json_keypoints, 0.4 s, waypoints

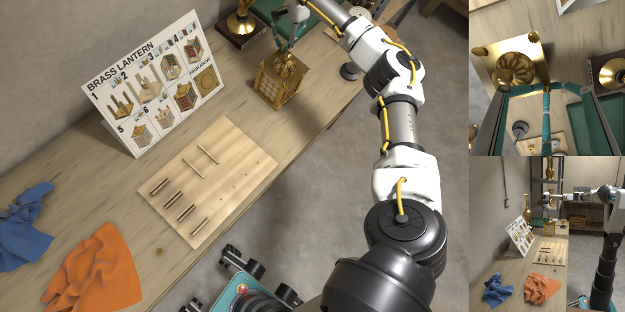R 490 -734 943, 0 1 -100, 61 -79 0, 13, tips 0 -13 198, 12 7 199, -12 5 199. Base. Camera 231 21 1808, 16 -34 -93, -80 -60 9
{"arm": {"points": [490.0, -734.7, 1063.1, 480.2, -720.7, 943.2, 500.7, -747.2, 943.1], "thumb": [0.0, -13.0, 198.5], "index": [11.7, 6.5, 199.0], "middle": [-11.9, 5.5, 198.7]}, "base": [0.0, 0.0, 0.000]}

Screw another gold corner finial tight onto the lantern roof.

{"arm": {"points": [491.3, -734.9, 1063.2, 496.2, -725.4, 943.3, 487.3, -743.5, 943.2], "thumb": [0.0, -0.8, 194.5], "index": [-5.6, -2.3, 192.3], "middle": [3.5, -2.3, 192.8]}, "base": [0.1, -0.1, 0.000]}
